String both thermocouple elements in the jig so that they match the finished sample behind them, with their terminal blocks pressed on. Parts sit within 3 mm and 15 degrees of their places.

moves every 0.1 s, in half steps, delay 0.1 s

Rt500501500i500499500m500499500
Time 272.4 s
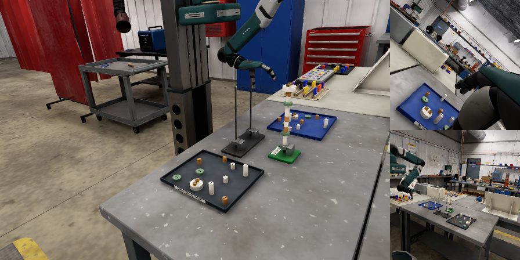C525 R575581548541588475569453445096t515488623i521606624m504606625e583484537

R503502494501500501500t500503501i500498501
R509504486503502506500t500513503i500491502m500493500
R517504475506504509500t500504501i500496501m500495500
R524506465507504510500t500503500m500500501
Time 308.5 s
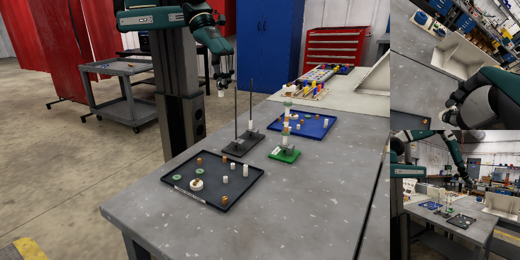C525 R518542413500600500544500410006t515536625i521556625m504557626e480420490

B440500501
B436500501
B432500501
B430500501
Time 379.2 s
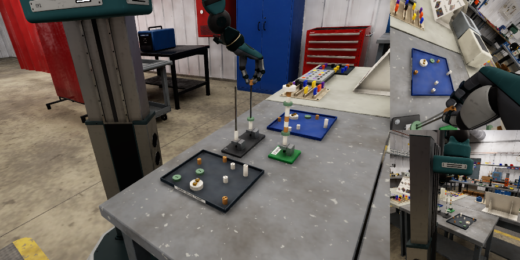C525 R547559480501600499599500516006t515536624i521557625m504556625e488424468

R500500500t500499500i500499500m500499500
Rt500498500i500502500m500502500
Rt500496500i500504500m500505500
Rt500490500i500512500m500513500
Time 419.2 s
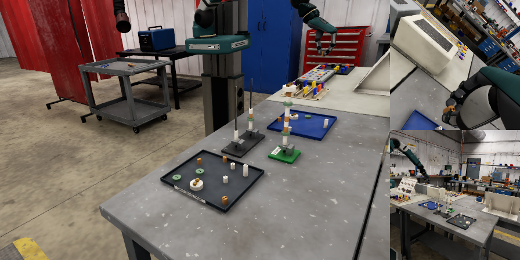C525 R628546522500600501570500429006t515535625i521558625m504555625e553444591

R433500434500518500500
R428500439500518500500
R426500444499516499500
R421500448499516499500
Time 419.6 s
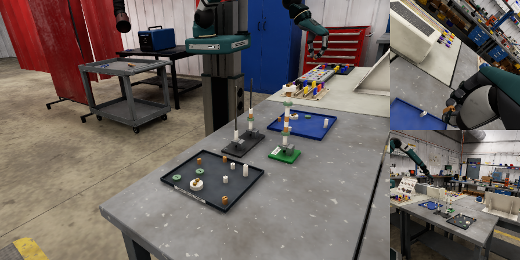C525 R613547510501600501560500420006t515535625i521558625m504555625e547444587

R420502450500516500500
R420502450500518500500
R420502450500518500500
R418500451500516500500
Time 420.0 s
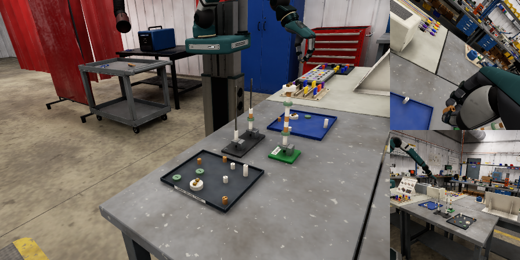C525 R597547499502600500549499413006t515535625i521558625m504555625e541443583

R418500454500516500500
R417500458500516500500
R415500462500516500500
R413498468500518500500
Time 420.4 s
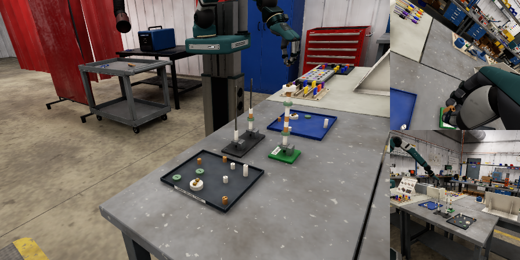C525 R579547490502600500538500408006t515535625i521558625m504555625e535443580

R411498472500518500500
R411498472500516500500
R411500472500516500500
R414502472500516500500
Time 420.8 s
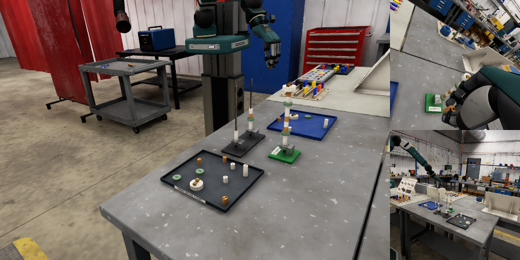C525 R561547484503600500526500403006t515535625i521558625m504555625e528442579

R422504475499516499500
R434506481499512499500
R458514488500508500500
R482520496
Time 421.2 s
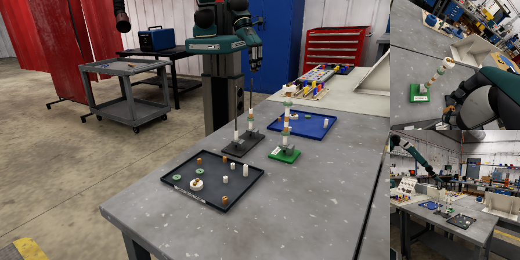C525 R548549480503600500517499401006t515535625i521558625m504555625e523443577

R496514499
hold
hold
hold
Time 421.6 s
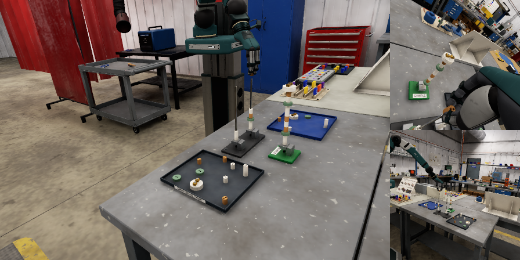C525 R547550480503600500517499401006t515535625i521558625m504555625e523443576

hold
R499506501
R497510500499498501500
R499512499500498503500
R499510499
